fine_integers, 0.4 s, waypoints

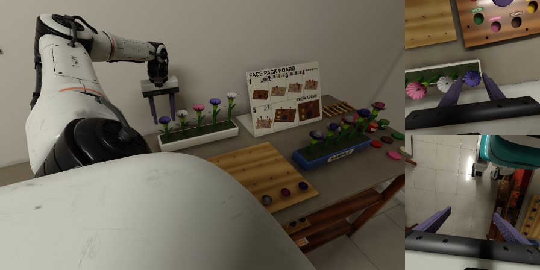R 331 -169 372, 0 0 -100, 0 100 0, 128. L 197 753 150, 0 0 -100, -100 2 0, 60. Base. Head 69 39. Camera 101 80 602, 28 72 -63, 93 -36 0
33142,-16949,37246,2,31414,19,12800,19675,75307,15045,22018,-22401,-24,5972,0,0,0,12013,6803

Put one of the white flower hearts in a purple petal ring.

33142,-16949,37247,0,31413,19,12800,19886,74301,18451,22016,-22402,-46,5972,22,0,0,12011,6803
